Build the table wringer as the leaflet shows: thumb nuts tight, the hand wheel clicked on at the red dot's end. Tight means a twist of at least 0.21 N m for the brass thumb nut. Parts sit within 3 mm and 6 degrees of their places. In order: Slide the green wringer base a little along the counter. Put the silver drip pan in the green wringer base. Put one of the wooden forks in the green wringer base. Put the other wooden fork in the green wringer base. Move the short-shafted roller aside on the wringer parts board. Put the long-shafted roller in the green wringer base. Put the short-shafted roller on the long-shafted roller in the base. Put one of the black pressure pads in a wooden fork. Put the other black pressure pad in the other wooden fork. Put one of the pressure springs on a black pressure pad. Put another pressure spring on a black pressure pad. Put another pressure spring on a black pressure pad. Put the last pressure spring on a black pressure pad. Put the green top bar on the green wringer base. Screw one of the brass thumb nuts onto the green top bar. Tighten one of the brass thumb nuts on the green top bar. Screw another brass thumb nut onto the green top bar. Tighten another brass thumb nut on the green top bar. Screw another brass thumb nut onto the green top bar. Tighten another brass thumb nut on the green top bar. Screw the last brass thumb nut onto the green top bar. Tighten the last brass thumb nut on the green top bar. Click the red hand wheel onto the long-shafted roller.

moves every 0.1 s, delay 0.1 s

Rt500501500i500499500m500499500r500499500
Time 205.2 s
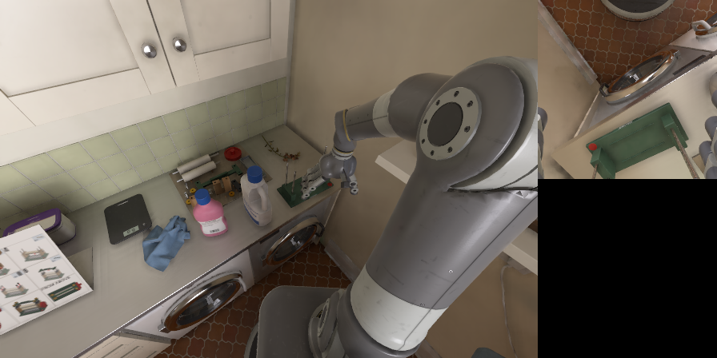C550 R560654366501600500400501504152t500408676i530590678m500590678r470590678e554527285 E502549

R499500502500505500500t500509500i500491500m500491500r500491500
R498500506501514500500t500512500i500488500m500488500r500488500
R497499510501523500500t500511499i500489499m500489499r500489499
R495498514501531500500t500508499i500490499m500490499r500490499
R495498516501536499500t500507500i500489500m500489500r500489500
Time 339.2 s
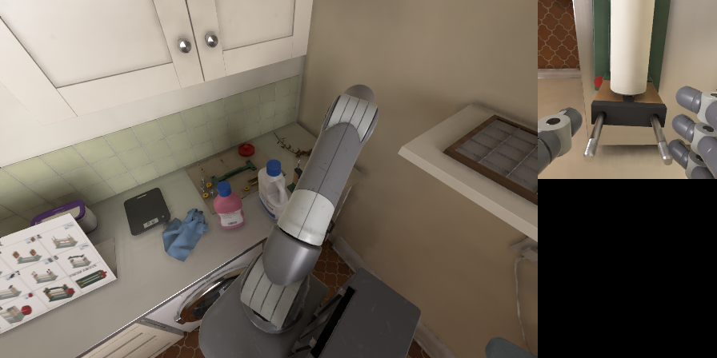C550 R589672436502600500449501586090t500443676i530555678m500556679r470555678e549568350 E451549

hold
hold
hold
R499487500t500504499i500496500m500497499r500496500
R499474500t500511499i500488500m500489499r500488500
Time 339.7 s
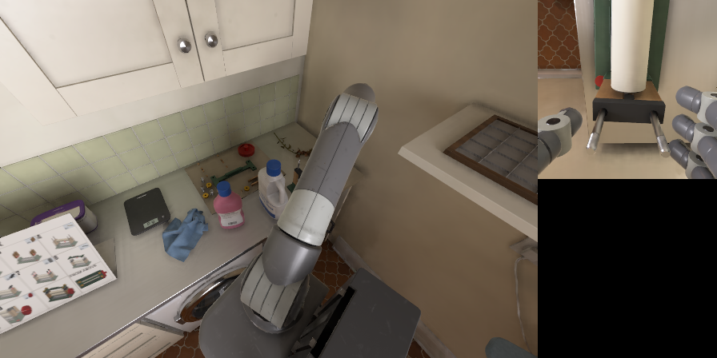C550 R589669436502600500449501586089t500443676i530555678m500555678r470555678e549567349 E451549

R500463500t500512500i500488500m500489500r500488500
R497460499500500500500t500512500i500488500m500488500r500488500
R484466499500497500500t500512500i500488500m500488500r500488500
R468478498500494500500t500512500i500488500m500488500r500488500
R455492497500492500500t500512500i500488500m500488500r500488500
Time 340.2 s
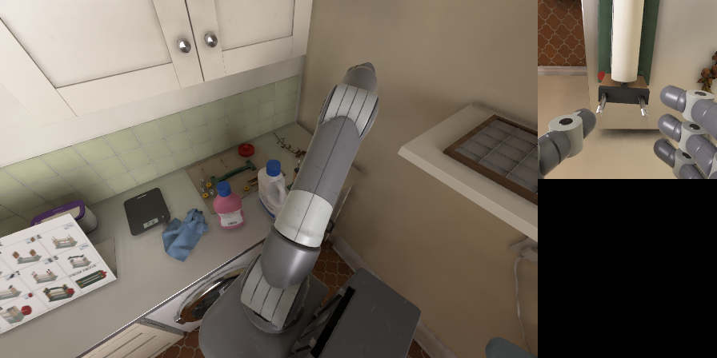C550 R582651436502600501445500583054t500460676i530536678m500537678r470536678e543559345 E451549

R449502497500490501500t500512500i500488500m500488500r500488500
R448508497500490501500t500503500i500499500m500499500r500499500
R448510497500490501500t500512497i500494499m500494499r500494499
R447510497500490501500t500505500i500497500m500495500r500497500
R447509498500490501500t500510498i500494499m500493499r500493499
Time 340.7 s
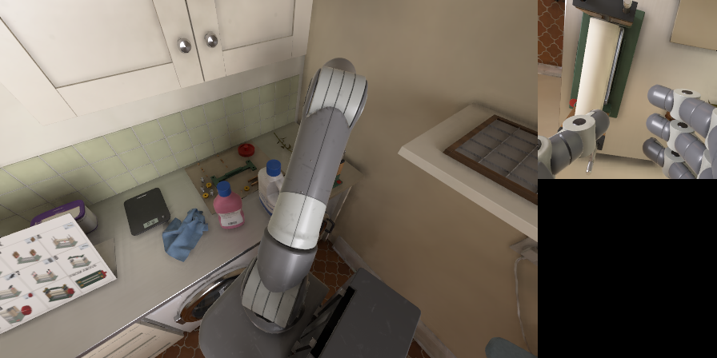C550 R553655434500600502430499571029t500474675i530525678m500526678r470526678e533550341 E451549

R447510498501490501500t500500501i500499500m500498500r500499500
R448511497501490501500t500506498i500496499m500496499r500496499
R448512497500490501500t500497502i500501501m500500501r500501501e489497501
R447512498500490501500
R448512498500490501500
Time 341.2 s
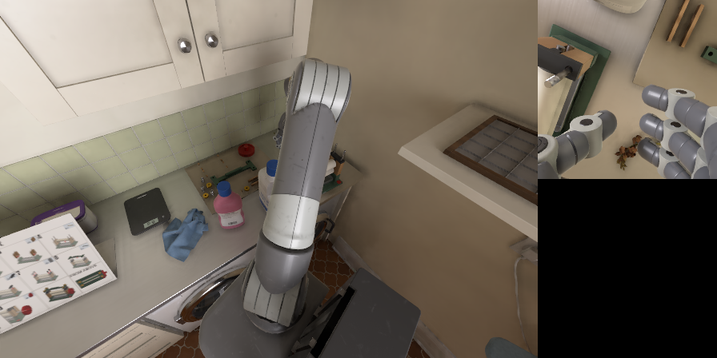C550 R524662433499600502418498557025t500475676i530523678m500523678r470523678e525548341 E451549

R448512497500490501500t500498500m500501500r500501500
R448513496500490501500
R449513497500490501500
R448513497500490501500
R448512497501490501500
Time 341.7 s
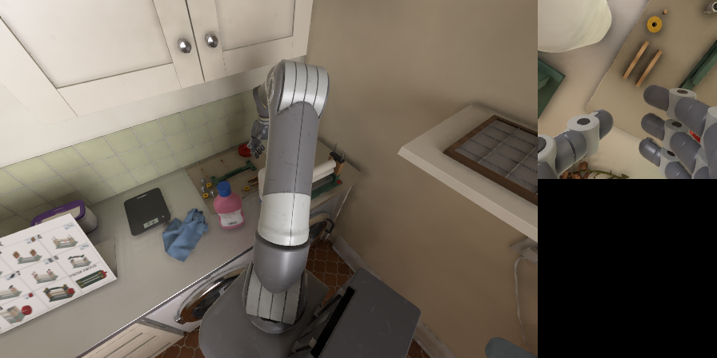C550 R494669431497600502408497539027t500474676i530524678m500524678r470524678e516550345 E451549

R448512497501490501500
R448513496500490502500
R448513497500490502500
R448513497500490501500
R447512497500490501500
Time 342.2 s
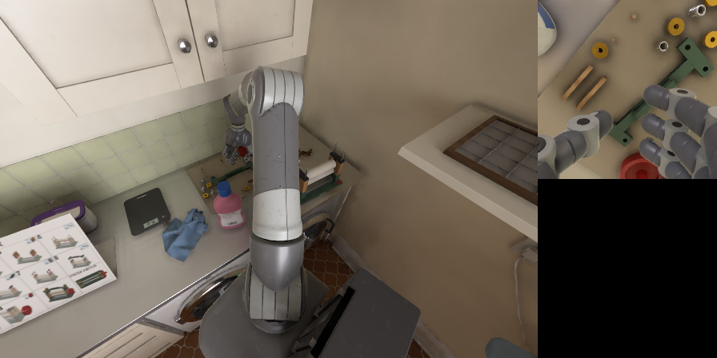C550 R465676430495600501402495521027t500474676i530524678m500524678r470524678e505555351 E451549

R447514497500490501500
R448515498501490501500
R448515499501491501500
R449516498501491501500
R450517498500490501500
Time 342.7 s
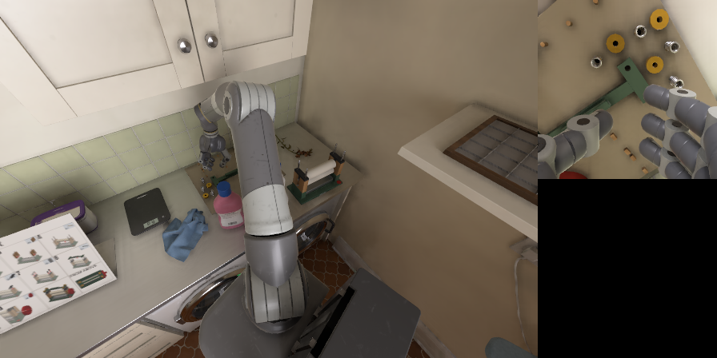C550 R436685428494600500400494502028t500474676i530524678m500524678r470524678e491566357 E451549

R454519498500491501500e479526510
R461520498501493501500
R476521498501495501500
R491519500
R499511501500500501500
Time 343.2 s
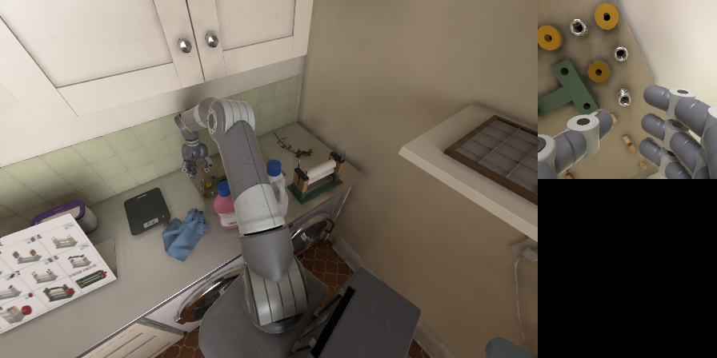C550 R419695428493600499401493491028t500474676i530524678m500524678r470524678e481578362 E451549

hold
hold
R500500499
R501502499
R502510499
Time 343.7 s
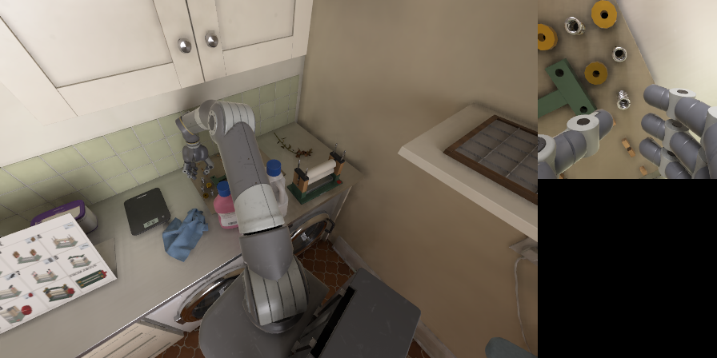C550 R419697427493600499401492491028t500474676i530524678m500524678r470524678e481578362 E451549

R502519498
R501522498
R500520499
R500513500
R500507500
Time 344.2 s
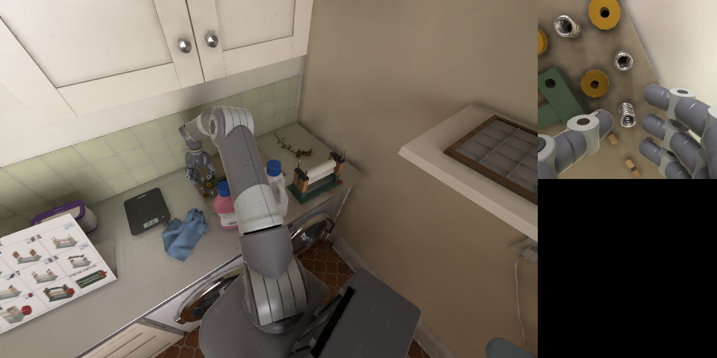C550 R419707427493600499401493491028t500474676i530524678m500524678r470524678e480583364 E451549

R500504500
hold
R500501500
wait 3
Rt500508500i500494500m500495500r500495500
Rt500510500
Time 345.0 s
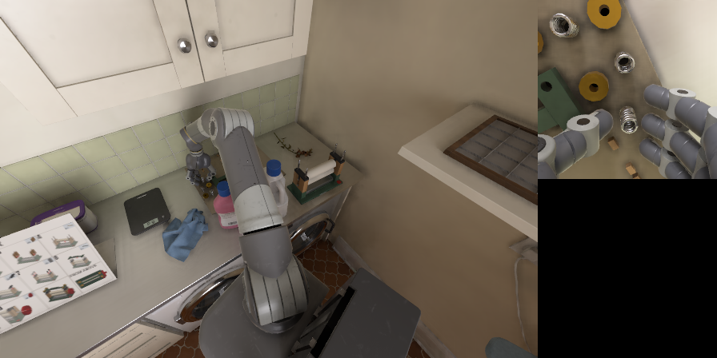C550 R419708427493600499401492491027t500474676i530524678m500524678r470524678e480584364 E451549

R500499499t500505500i500494500m500495500r500495500
Rt500505500i500494500m500495500r500495500
R500500500t500499500i500499500m500498500r500498500
Rt500511496i500495498m500495498r500495498
Rt500521491i500490496m500489496r500490496
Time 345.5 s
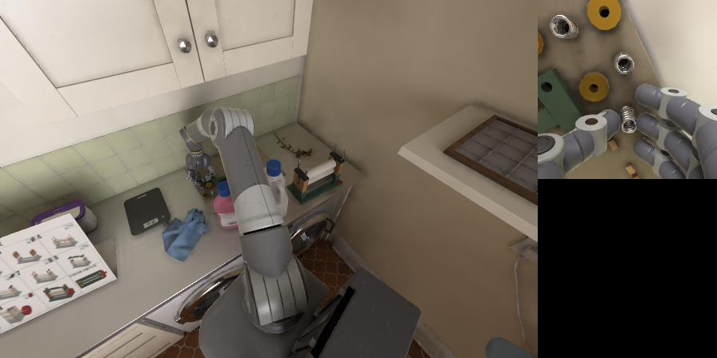C550 R419708427492600499401492491015t500481676i530516678m500519679r470517678e480584364 E451549

Rt500522489i500490495m500488495
R500498500t500518492i500492497m500484494r500492497
R500496500t500512495m500480493r500496499
R500492500t500508497i500499501r500499500
R500487499t500507498i500501501m500482495r500501501
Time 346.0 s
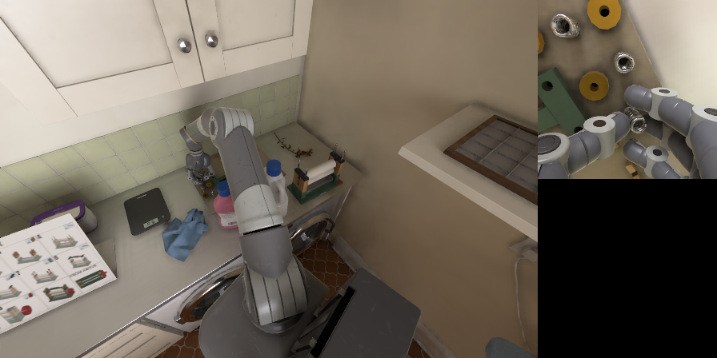C550 R419707427493600499401492491010t500490673i530505674m500523679r470507674e480583364 E451549

R500481499t500506498i500502501m500485495r500502501
R501476499t500504499i500503502m500487496r500503502
R501479500t500502500i500504502m500488496r500504502
R500490500t500500501i500504502m500490497r500505502
Rt500499500i500504501m500491497r500504501
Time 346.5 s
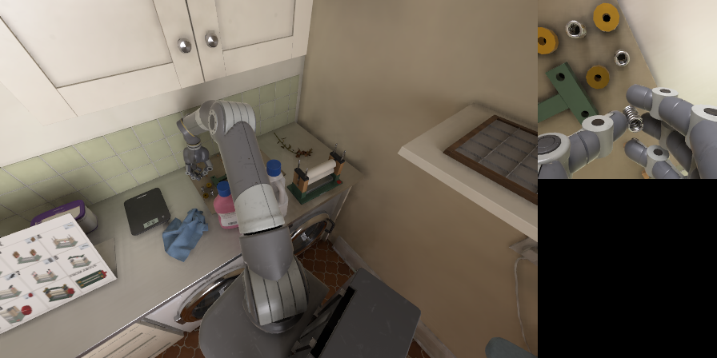C550 R420696427492600499401492491011t500487675i530509676m500521679r470510676e481577362 E451549

Rt500499500i500504501r500504501
Rm500494498
R507497500t500501500i500502501r500502501
R517493501500501500500t500502499
R529488502500503501500t500503499m500494498
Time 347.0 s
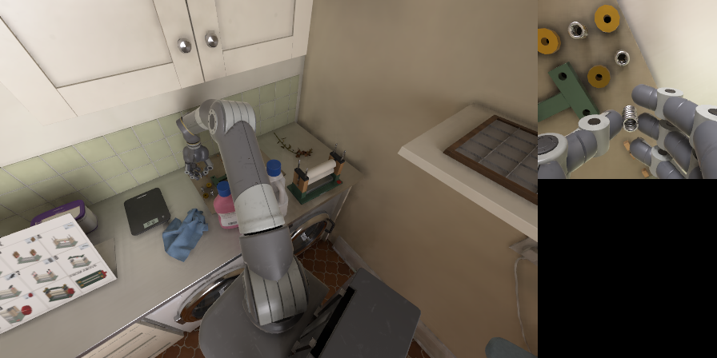C550 R422696427493600499401493491013t500483676i530513678m500519679r470515678e484575361 E451549

R539484502500504501500m500495499
R545482502500504501500t500502499
R547481502500504501500m500496499
R548480502500505500500
R549480502500505500500t500501500
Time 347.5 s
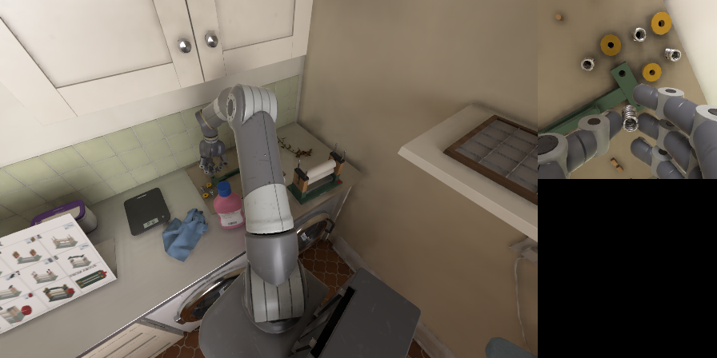C550 R444687428491600500400491499013t500483676i530514678m500519679r470515678e500562356 E451549

R548480502500505500500
R548480502500505500500t500502499m500495498
R549480501499504500500m500496499
R549480501499504501500t500502499
R549480501500505500500m500496499
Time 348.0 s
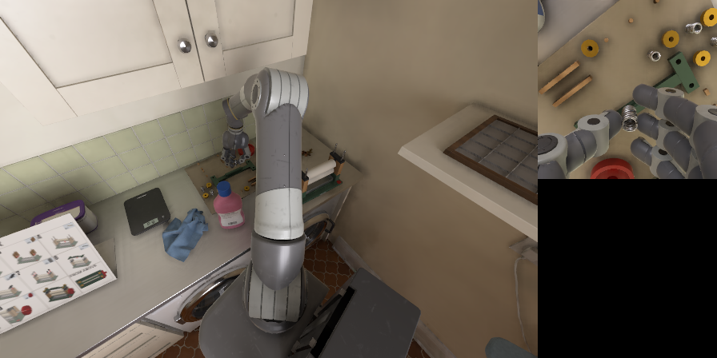C550 R472675429490599502401490508013t500483676i530514678m500519679r470515678e514553348 E451549

R549479501500505500500t500503499m500495498e524488485
R548479499499504500500
R549479499499504500500t500504499i500499499r500499499
R547479498499504500500
R547479496500504499500
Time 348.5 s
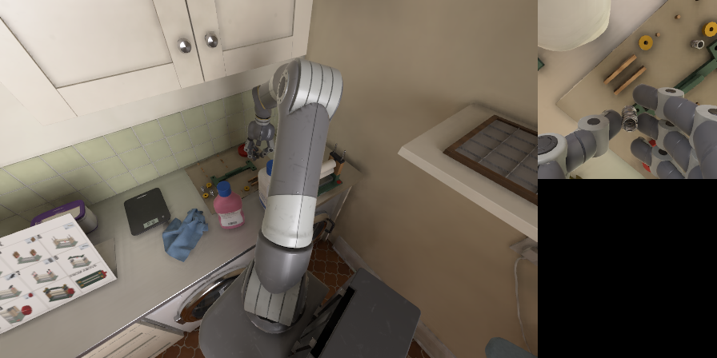C550 R499664429489599503402489516012t500483676i530513678m500518679r470514677e526547340 E451549

R547479493500503499500t500504498m500494498
R548480489499503499500
R548481486498503499500
R546482482498503499500t500505498i500499500m500493498r500499500
R543486479t500507497i500498499m500492497r500498499
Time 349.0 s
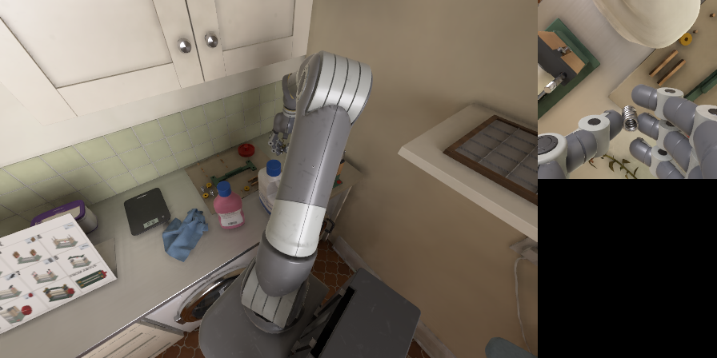C550 R525653423491600502403490522012t500484676i530512677m500519679r470514677e532541329 E451549

R540493478499501499500t500508497i500497499m500491497r500497499
R529503484
R514513493499501500500
R503515498
R500508500t500506498m500492497
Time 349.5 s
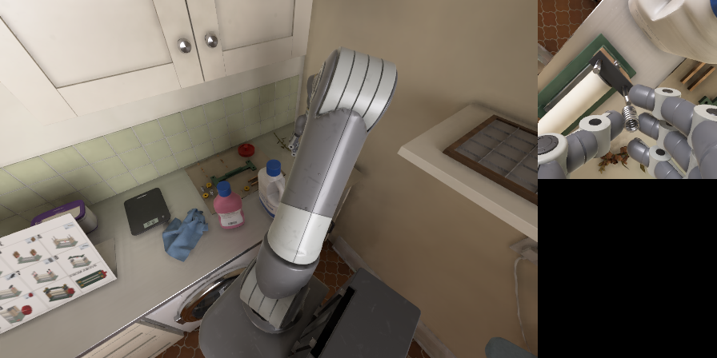C550 R541653415491600502403491524011t500485675i530510676m500519679r470511676e536539325 E451549

Rt500505498i500501500r500501500
Rt500504499i500501501r500501501
R499500500
R499501500m500491497
R498502500499500500500t500504499i500501500m500493498r500501500
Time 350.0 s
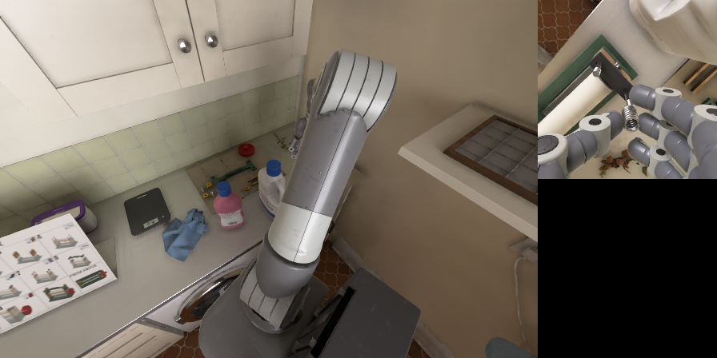C550 R541654415491600501403491524011t500484676i530511677m500519679r470512677e536539326 E451549

R498502499t500503499
R499502500t500502499i500502500m500494498r500502500
R500502500t500501500
R500503500
R500504500t500504499m500493498
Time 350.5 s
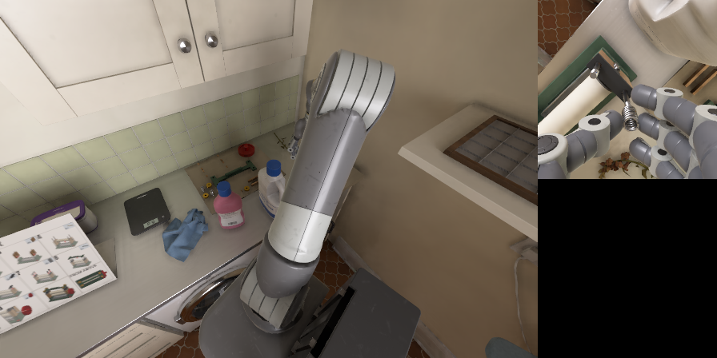C550 R540656415491600501403491524012t500483676i530513677m500519679r470514677e536540327 E451549

R500504500t500505498i500499500r500499500
hold
R500501499m500494498
Rt500503499
R500500500i500501500m500494498r500501500
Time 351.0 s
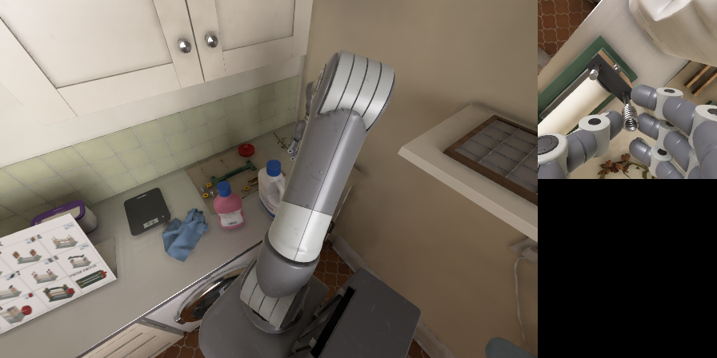C550 R540657415491600500403491524012t500484676i530512677m500519679r470513677e536540327 E451549

hold
R500501500t500502499m500495498
R501505500
R501507500t500503499m500494498e505503501
R500506500t500505498i500499500m500493498r500499500
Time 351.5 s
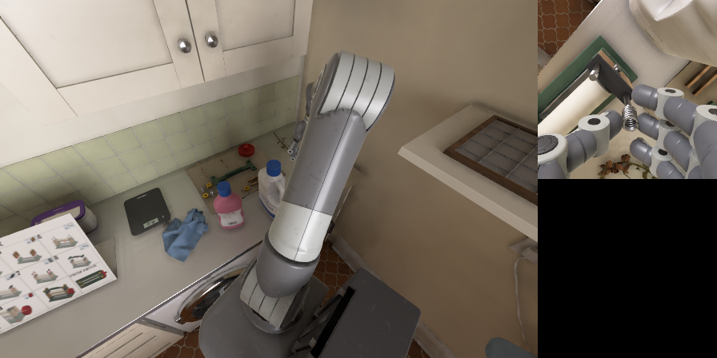C550 R540659415491600501403491524012t500483676i530513677m500519679r470514677e537541328 E451549

R501505500501500500500t500507498i500498500m500492498r500498500
R501504500
R500503500t500505498
R500503499t500502499i500501500m500493497r500501500
R500503499t500501499
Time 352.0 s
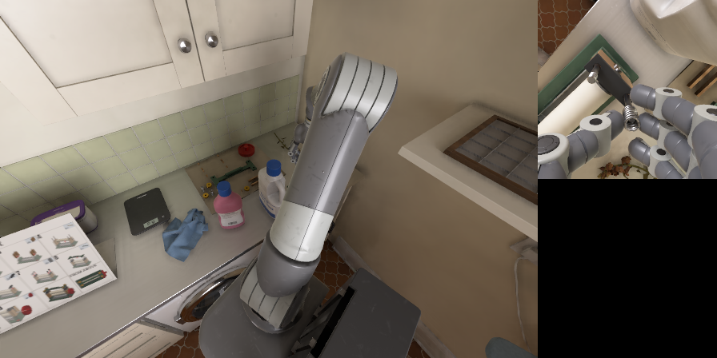C550 R540661415491600501403491524011t500485676i530511677m500520679r470512677e538541328 E451549

Rt500501500m500494498
Rt500501500i500502501r500502501
R501500500t500502499i500501500m500493498r500501500
Rm500494498
R500505500t500501499
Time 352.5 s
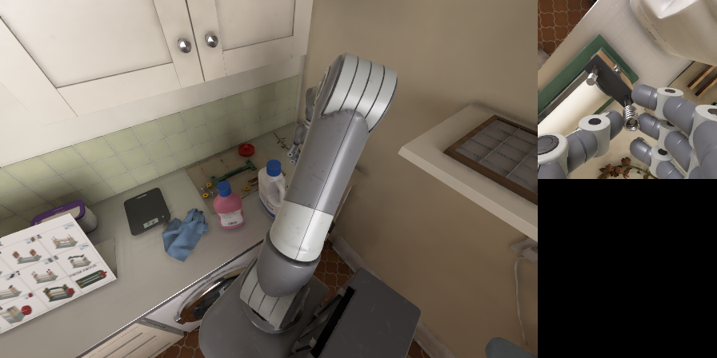C550 R540662415491600501403491524012t500484676i530513677m500520679r470514677e538542328 E451549

R500515500t500502499m500492497
R500522500499500500500t500504499i500498500m500491497r500499500
R500522500t500507498m500490497r500497500
R500515500t500508497i500497499r500497499
R500506499t500506498m500491497
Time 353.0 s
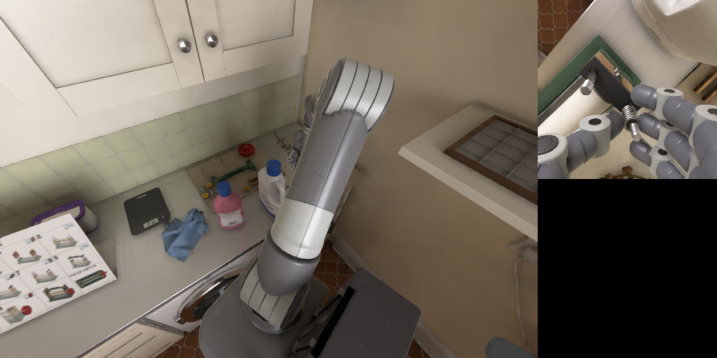C550 R540671415491600500403491525011t500485675i530511677m500519679r470513677e539545332 E451549

Rt500503499i500500499m500492498r500501500
Rt500501500i500501501m500493498
Ri500502501r500502501
Rt500501500i500501500m500496499r500501500
Rt500501500i500499499m500499500r500499500
Rt500499499i500500499m500501500r500500499
Rt500497500i500502500m500503500r500502500
Rt500496500i500504500m500504500r500504500
Rt500491500i500510501m500507499r500509501
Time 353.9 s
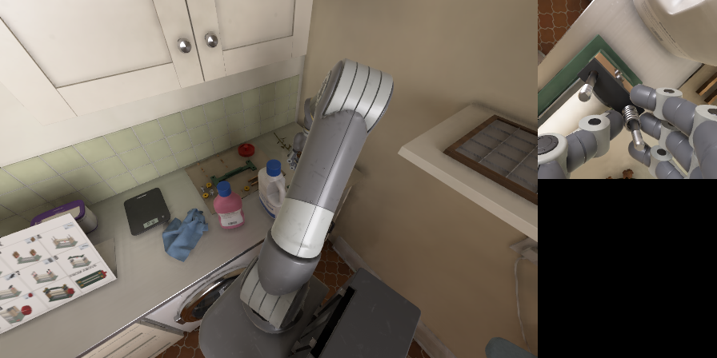C550 R540671415491600500403491525016t500483676i530512676m500522679r470514677e539545332 E451549

Rt500492500i500510501m500504499r500508501
Ri500508501m500500499r500506501
Rr500504501
Ri500502501m500498500
R500493500t500499500
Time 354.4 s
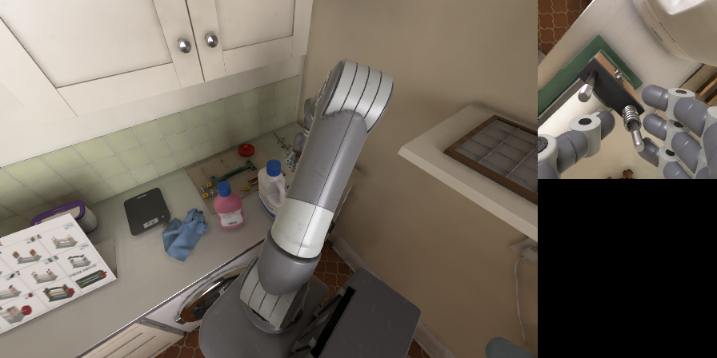C550 R540671415491600500403491525027t500475676i530523677m500525678r470523678e539545332 E451549

R500482500t500499500m500499500
R499470500
R498461500
R487462505500500501500
R470471513501501502500
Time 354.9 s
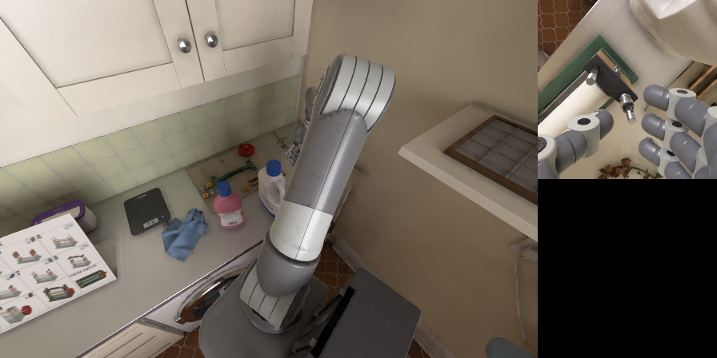C550 R540657416491600501404491525027t500474676i530524678m500524678r470524678e535540327 E451549

R456484516501501502500
R450494515502500501500
R449503510502499502500
R449508505502499502500
R449513501502499501500e490502507
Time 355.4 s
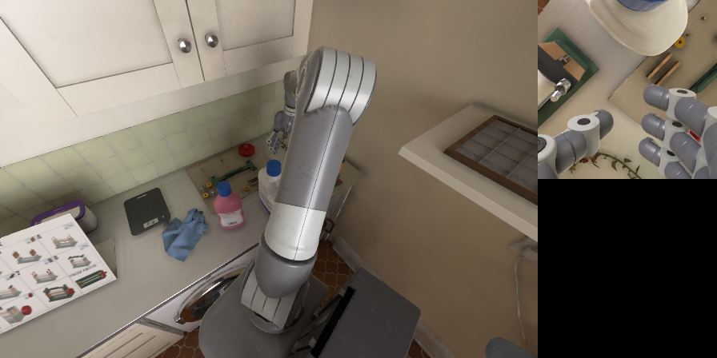C550 R514652423488599504404487524027t500474676i530524678m500524678r470524678e527540330 E451549

R449516499502499501500e490502507
R451519496501498501500
R452520495501497501500
R452520495501497500500
R452520494501498500500
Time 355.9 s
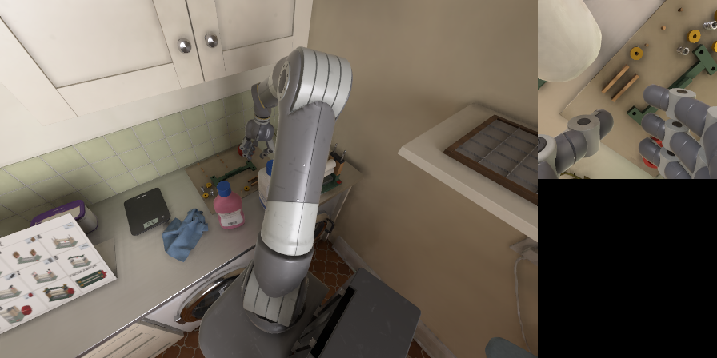C550 R487662421487599505403486521027t500474676i530524678m500524678r470524678e520542335 E451549

R452520494500498500500
R452520494500497499500
R451520493500497499500
R451519493500497499500
R451519493499497499500
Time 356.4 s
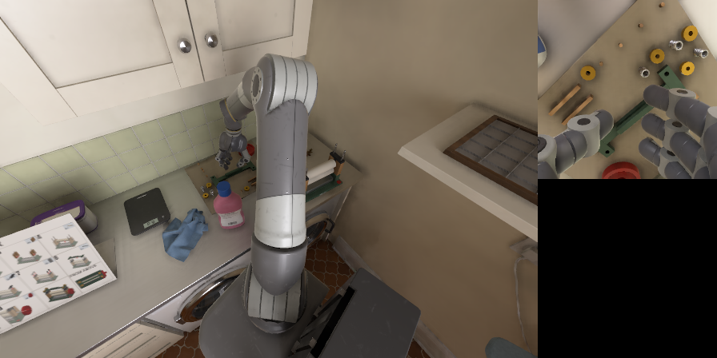C550 R460673418488599504402488516027t500474676i530524678m500524678r470524678e507548343 E451549

R451520494499497499500
R452521494499497499500
R453522492499497498500
R457523492500497498500
R460524493500497499500
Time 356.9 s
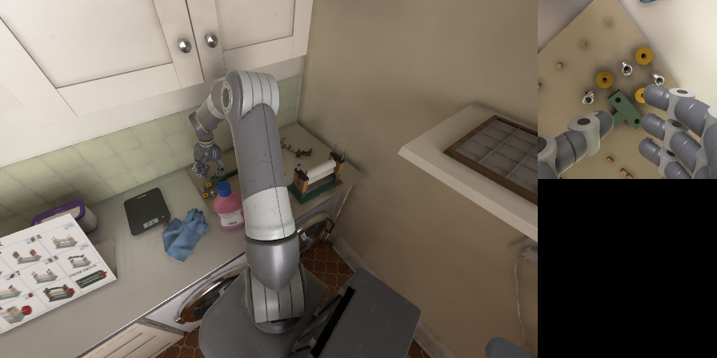C550 R433685414492600501401492511027t500474676i530524678m500524678r470524678e490558351 E451549

R471524495
R485523498500499500500
R496516500
R500507500
hold
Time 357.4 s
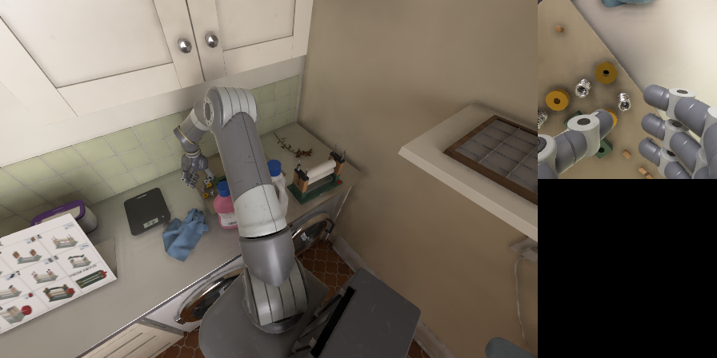C550 R423696412493600500401493508027t500474676i530524678m500524678r470524678e483565355 E451549

hold
R501510500500495500500
R502521501500491500500
R502524501500493500500
R501519501
